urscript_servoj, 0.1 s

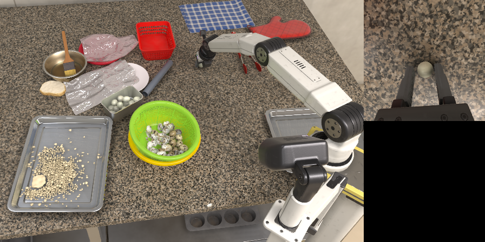R joints 24 83 42 -10 31 -159, 733 -302 21, 34 -25 -91, -61 -79 0, 29. Camera 105 828 1134, 35 -55 -76, -82 -57 5
servoj([0.4265, 1.4537, 0.7357, -0.1781, 0.5357, -2.7810])
rq_move(145)

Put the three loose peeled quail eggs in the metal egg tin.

servoj([0.4257, 1.4700, 0.7142, -0.1896, 0.5354, -2.7729])
rq_move(157)
